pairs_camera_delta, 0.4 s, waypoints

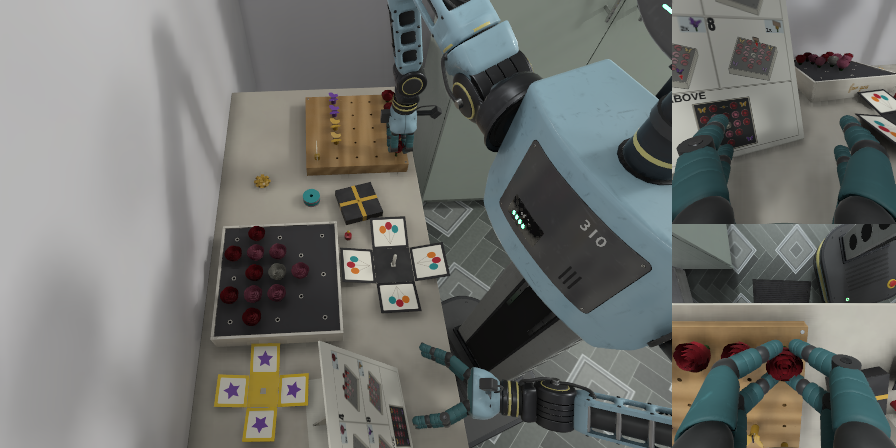R 161 -204 1082, 1 53 85, 6 85 -53, 5, tips 19 -9 128, 19 13 130, -19 7 128, -19 -11 130. L 167 305 782, -94 -2 33, 20 -83 52, 112, tips 19 66 131, 19 -66 131, -19 -66 131, -19 66 131. Base. Camera 1642, -1 -53 -85

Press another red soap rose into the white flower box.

R: position x=-10 y=-19 z=-57 rotation rx=+0.0 ry=+0.0 rz=+0.0 grip=-5 thumb thumb_x=+0 thumb_y=+2 thumb_z=+0 index index_x=+0 index_y=-10 index_z=-4 middle middle_x=+0 middle_y=-4 middle_z=-2 ring ring_x=+0 ring_y=+10 ring_z=-4 | L: position x=+1 y=+0 z=+0 rotation rx=+0.1 ry=+0.0 rz=+0.0 thumb thumb_x=+0 thumb_y=+0 thumb_z=+0 index index_x=+0 index_y=+0 index_z=+0 middle middle_x=+0 middle_y=+0 middle_z=+0 | base forward=+0 left=+0 turn_left=+0.0
